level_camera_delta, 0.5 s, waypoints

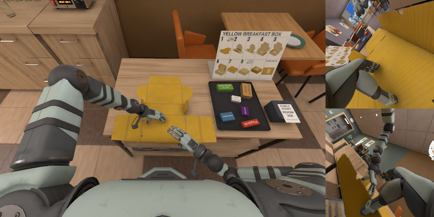R 58 630 201, -55 67 49, -50 -74 44, 81, tips 13 -12 103, 18 89 104, 3 90 106, -10 90 102. L -42 713 323, 2 100 1, -100 2 -10, 81, tips 13 8 103, 18 -89 104, 3 -90 105, -11 -90 102. Base. Head 0 60. Camera 1466, 0 87 50, 100 0 0

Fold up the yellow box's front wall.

R489508541474488468493t499508502i500500500r500500500 L496509498499500503489t499498501i500500500m500506502r500500500 B500500500
